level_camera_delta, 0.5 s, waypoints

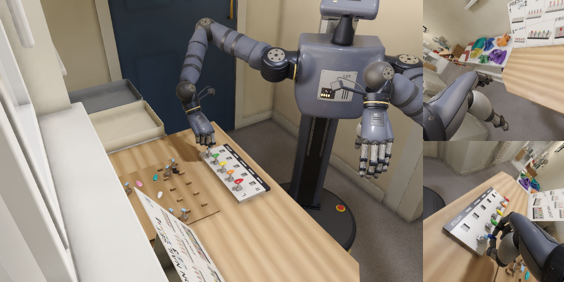R -35 802 1061, -1 100 0, 57 0 -82, 2, tips 18 34 106, 18 58 108, 7 45 64, -10 43 57, -22 41 52. L 390 597 720, 0 100 0, 18 0 98, 96, tips 15 12 123, 21 -106 124, 4 -106 125, -13 -107 122, -28 -104 102. Base. Camera 873, -1 59 81, 100 2 0

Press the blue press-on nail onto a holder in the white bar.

R507513502500500500498t501504498i501497498m500500500r500500500l501500501 L500500500
